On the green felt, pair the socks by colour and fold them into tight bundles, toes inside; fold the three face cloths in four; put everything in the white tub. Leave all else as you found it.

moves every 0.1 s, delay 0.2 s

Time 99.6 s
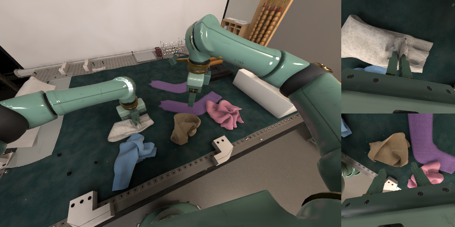C550 R519579334501600501522499597059e585543314 L456618332498600499585502553008e405548283

L503499502500500500507
L503499501
L502498500500499500505
L502493500
L502488500500500500503
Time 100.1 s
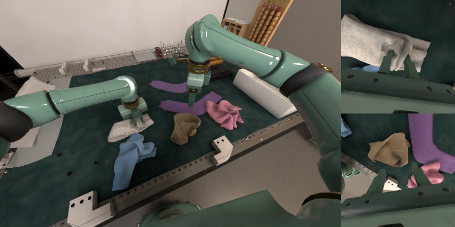C550 R519579334501600501522499597059e585543314 L457618333498600499585502553028e407548283

L501483500
L499481500500500500506
L496479498500501500500
L492479496500503500507
L487479493500505500500
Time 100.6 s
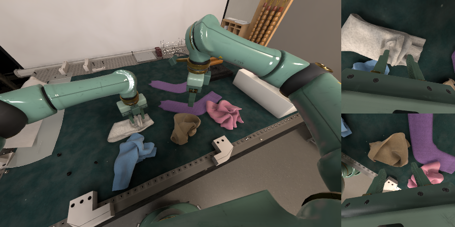C550 R519579334501600501522499597059e585543314 L458610334499600499585502553042e406543283

L483481491500506500506
L480484489500507500500
L479488488500508500506
L480494488499507500500
L480499489499507500505
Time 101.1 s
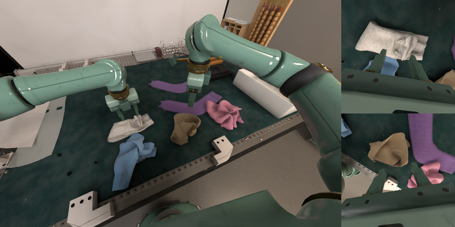C550 R519579334501600501522499597059e585543314 L450601329499600500590501544061e396538278

L480503490500507500500
L480504490500507500504
L480507489500507500500
L481510490500506500500
L487508493
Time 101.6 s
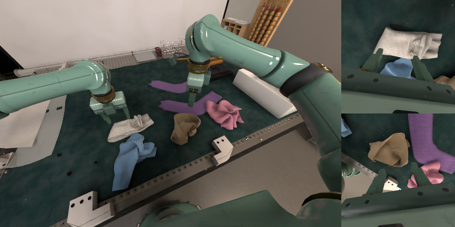C550 R519579334501600501522499597059e585543314 L439601324499600500595501532070e387540271

L495502497499501501500
hold
hold
L496508497501500499495
L492517496501500497490
